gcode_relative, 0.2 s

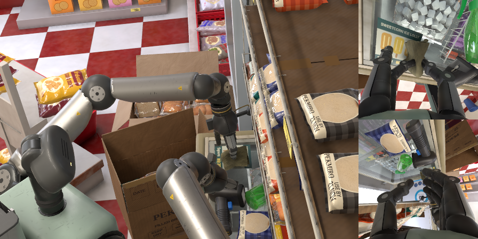R 416 -222 1007, 57 23 -79, -38 93 0, 19, tips 0 -19 145, 23 17 147, 0 18 147, -23 17 147. L 627 -75 892, 1 -17 -99, -54 -83 14, 7, tips 0 14 146, 23 -61 153, 0 -11 145, -23 -76 146. Camera -379 -1018 2109, 52 60 -61, 69 -71 -11

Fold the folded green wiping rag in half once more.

T1 G91 G1 X0.0 Y0.0 Z0.0 A0.0 B0.0 C0.0 S19.0
T2 G91 G1 X0.5 Y-0.7 Z0.0 A-3.9 B2.6 C-0.1 S0.0
T2 M100 (index) 0.0 4.1 0.5
T2 M100 (ring) 0.0 4.2 1.2
